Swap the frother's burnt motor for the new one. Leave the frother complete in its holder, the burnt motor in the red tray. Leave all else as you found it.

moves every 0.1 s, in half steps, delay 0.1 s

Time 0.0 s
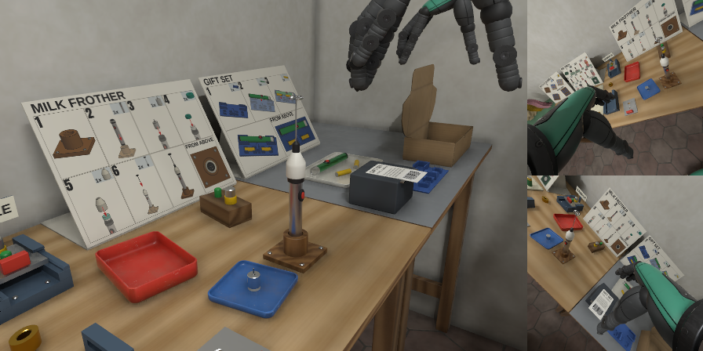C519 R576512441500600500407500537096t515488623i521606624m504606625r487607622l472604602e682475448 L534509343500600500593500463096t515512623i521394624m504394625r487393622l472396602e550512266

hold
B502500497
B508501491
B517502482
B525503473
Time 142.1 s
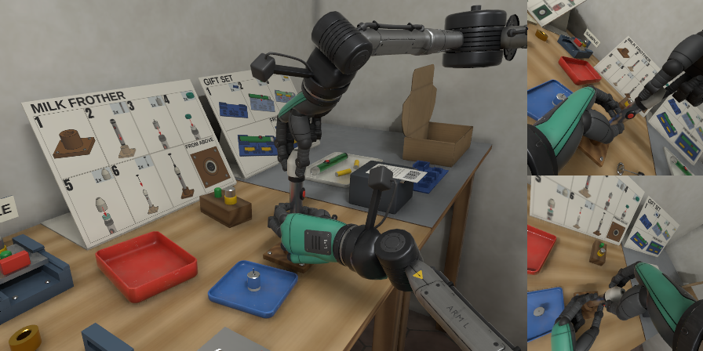C519 R509551411500600500461500592023t516528624i524564625m506568625r490543556l478541551e589505437 L510572410494517598600500506016t516469624i524438625m507438625r490458556l478459551e564570284

R502498501500460500500 L500500500
R500498500500460500500
R500498500500460500500
R500496500499462502500
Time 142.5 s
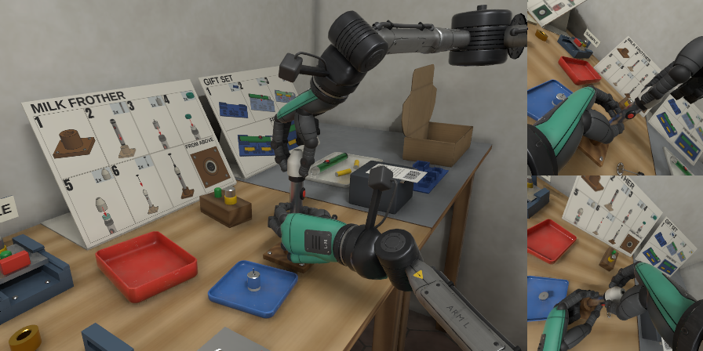C519 R510551411500600500437500578023t516528624i524564625m506568625r490543556l478541551e594505443 L510572410494517598600500506016t516469624i524438625m507438625r490458556l478459551e564570284

R502496501499462502500
R502498501500460500500
R500498500500460500500
R500498500498460499500
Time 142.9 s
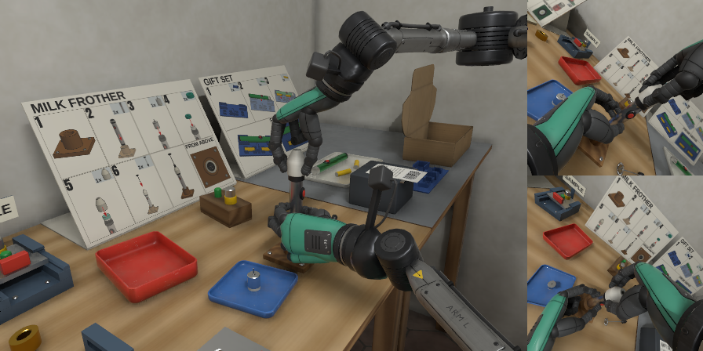C519 R510551411500600500418500558023t516528624i524564625m506567625r490543556l478541551e600505447 L510572410494517598600500506016t516469624i524438625m507438625r490458556l478459551e564570284

R502498501497460501500
R502498501499460502500t499519495
R502498501500462500500
R500496500500462500500
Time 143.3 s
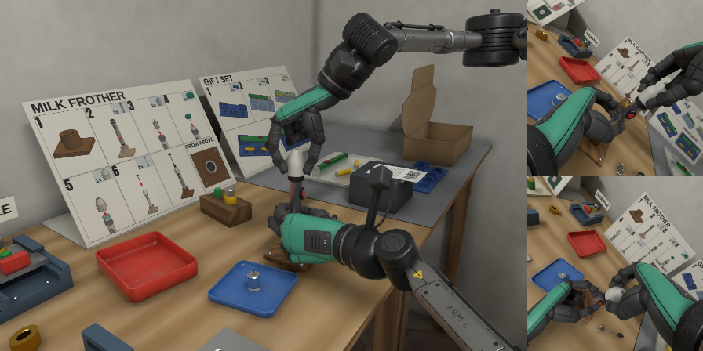C519 R510551411500600500405500533023t516528624i524564625m506568625r490543556l478541551e605506451 L510572410494517598600500506016t516469624i524438625m507438625r490458556l478459551e564570284

R500496500500460500500
R500496500499460502500e517496510
R502496501499462502500
R502496501499462502500
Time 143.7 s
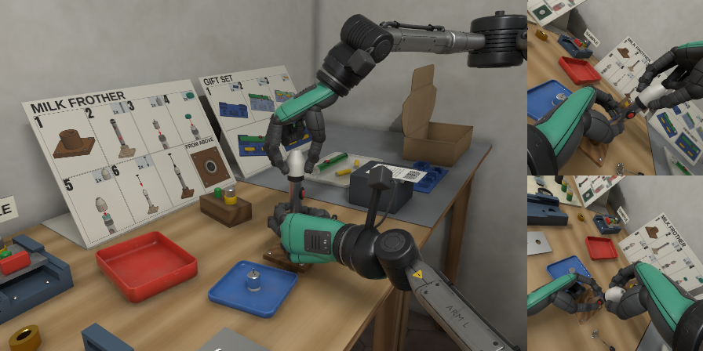C519 R510551411501600500400501505023t516528625i524564625m506568625r490543556l478541551e608506453 L510572410494517598600500506016t516469624i524438625m507438625r490458556l478459551e564570284

R502498501500460500500
R500498500500460500500 Lt504464483
R498498499500460500500
R500496500500460500500
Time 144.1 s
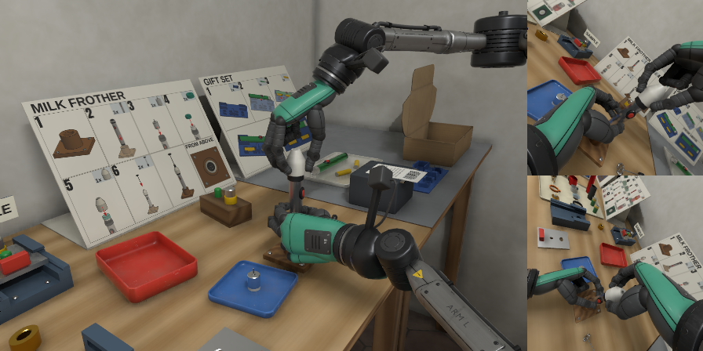C519 R510551411500600500402500478023t516528625i524564625m506568625r490543556l478541551e610507454 L510572410494517598600500506016t516469624i524438625m507438625r490458556l478459551e564570284

R500496500499460502500
R502496501499460502500
R500496500500460500500
R500496500500460500500
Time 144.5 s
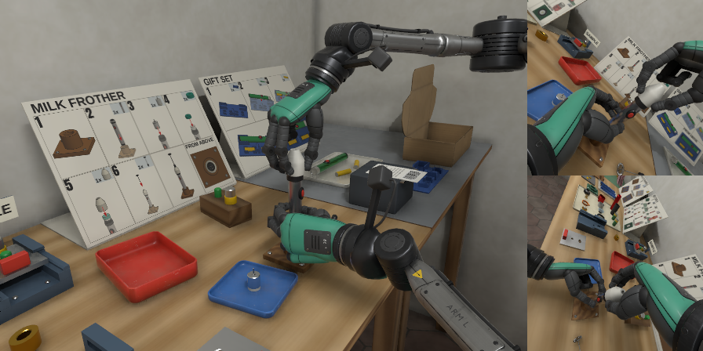C519 R510551411500600500412500452023t516528625i524564625m506567625r490543556l478541551e609509453 L510572410494517598600500506016t516468624i524437625m507438625r490458556l478459551e564570284

R501496498500460500500
R501496498500460500500e481502489
R500496500500462500500
R500496500500462500500
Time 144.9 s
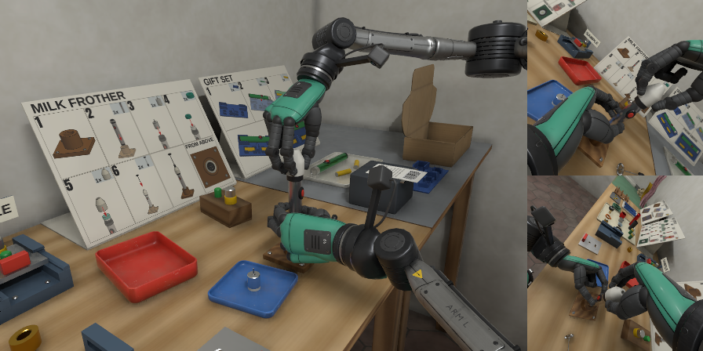C519 R510551411500600500429500430023t516528625i524564625m506568625r490543556l478541551e606511451 L510572410494517598600500506016t516468624i524437625m507438625r490458556l478459551e564570284

R500496500498460499500
R500496500498460499500
R500496500500460500500
R503496499500460500500
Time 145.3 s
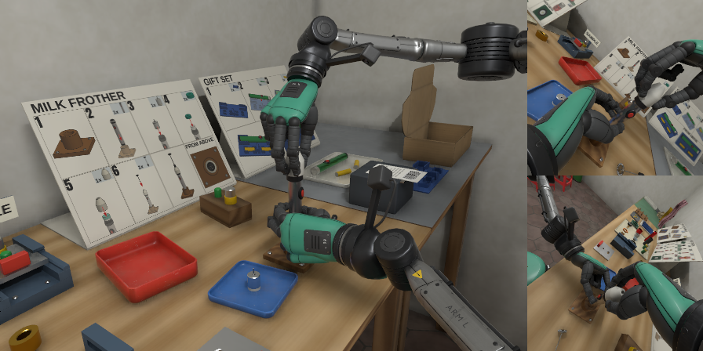C519 R510551411501600500450500413023t516528625i524564625m506568625r490543556l478541551e601512448 L510572410494517598600500506016t516468624i524437625m507438625r490458556l478459551e563570284

R503496499500460500500 Lt503465483
R501496498500460500500
R500496500500460500500t499519494e467484470
R500496500500462500500
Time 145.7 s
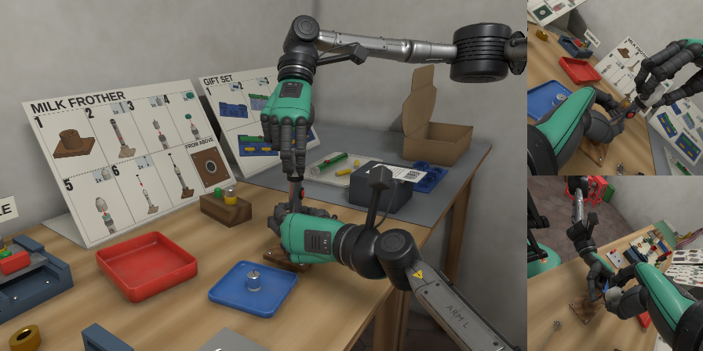C519 R511551412500600500476500403023t516528625i524564625m506568625r490543556l478541551e595511442 L510572409494517598600500506016t516468624i524437625m507438625r490458556l478459551e563570284

R500496500500462500500
R501496498500460500500e464480462
R500496500502462501500
R500494500502476501500
